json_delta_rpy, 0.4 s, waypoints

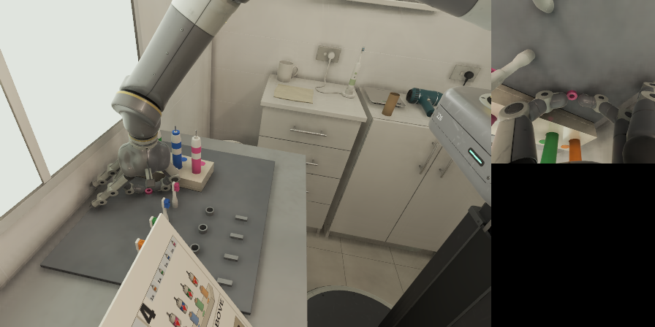R 736 -56 17, 14 -16 -98, 86 50 4, 16, tips 0 -21 158, 30 122 160, 0 19 160, -30 122 159. Base. Camera 429 451 523, 9 -81 -58, -98 -18 10

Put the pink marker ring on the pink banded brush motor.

{"arm": {"position": {"x": -0.1, "y": 0.0, "z": 0.0}, "grip": 0.04, "thumb": {"thumb_x": 0.0, "thumb_y": 4.8, "thumb_z": 0.2}, "index": {"index_x": 0.0, "index_y": 2.9, "index_z": -2.7}, "middle": {"middle_x": 0.0, "middle_y": -7.4, "middle_z": 0.0}, "ring": {"ring_x": 0.0, "ring_y": 2.6, "ring_z": -2.4}}}
